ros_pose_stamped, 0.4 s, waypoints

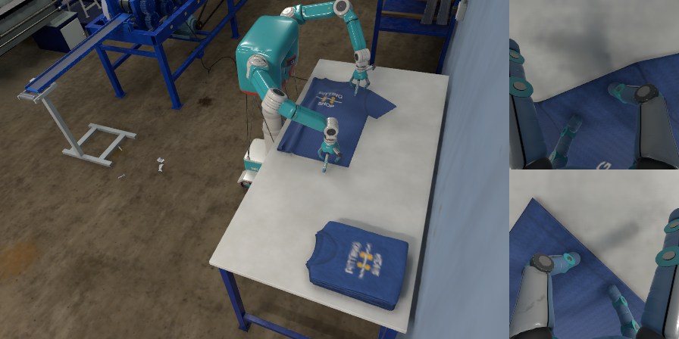R 488 -486 13, 1 0 -100, -100 3 -1, 50, tips 0 -32 123, 97 0 108, 0 32 122, -96 0 108. L 510 133 13, 0 0 -100, 100 -2 0, 50, tips 0 32 123, 96 0 108, 0 -32 122, -95 0 110. Base. Camera 767 -1801 1425, -32 60 -74, 92 37 -11
right_pose: {position: {x: 0.4884, y: -0.4855, z: 0.0131}, orientation: {x: -0.696, y: 0.718, z: -0.002, w: 0.003}}
right_gripper: {position: 0.0499}
right_thumb: {thumb_x: 0.0000, thumb_y: -0.0317, thumb_z: 0.1229}
right_index: {index_x: 0.0966, index_y: 0.0000, index_z: 0.1081}
right_middle: {middle_x: 0.0000, middle_y: 0.0316, middle_z: 0.1224}
right_ring: {ring_x: -0.0964, ring_y: 0.0000, ring_z: 0.1084}
left_pose: {position: {x: 0.5100, y: 0.1334, z: 0.0129}, orientation: {x: 0.715, y: 0.699, z: 0.002, w: 0.002}}
left_gripper: {position: 0.0501}
left_thumb: {thumb_x: 0.0000, thumb_y: 0.0320, thumb_z: 0.1228}
left_index: {index_x: 0.0965, index_y: 0.0000, index_z: 0.1083}
left_middle: {middle_x: 0.0000, middle_y: -0.0316, middle_z: 0.1223}
left_ring: {ring_x: -0.0949, ring_y: 0.0000, ring_z: 0.1098}
base: {forward: 0.0000, left: 0.0000, turn_left: 0.000}

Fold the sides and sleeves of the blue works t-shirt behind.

right_pose: {position: {x: 0.4890, y: -0.4856, z: 0.0092}, orientation: {x: -0.696, y: 0.718, z: -0.001, w: 0.003}}
right_gripper: {position: 0.0501}
right_thumb: {thumb_x: 0.0000, thumb_y: -0.0317, thumb_z: 0.1230}
right_index: {index_x: 0.0962, index_y: 0.0000, index_z: 0.1082}
right_middle: {middle_x: 0.0000, middle_y: 0.0321, middle_z: 0.1229}
right_ring: {ring_x: -0.0964, ring_y: 0.0000, ring_z: 0.1086}
left_pose: {position: {x: 0.5107, y: 0.1334, z: 0.0090}, orientation: {x: 0.715, y: 0.699, z: 0.002, w: 0.001}}
left_gripper: {position: 0.0285}
left_thumb: {thumb_x: 0.0000, thumb_y: 0.0223, thumb_z: 0.1212}
left_index: {index_x: 0.0899, index_y: 0.0000, index_z: 0.1137}
left_middle: {middle_x: 0.0000, middle_y: -0.0200, middle_z: 0.1205}
left_ring: {ring_x: -0.0883, ring_y: 0.0000, ring_z: 0.1150}
base: {forward: 0.0001, left: 0.0000, turn_left: 0.000}
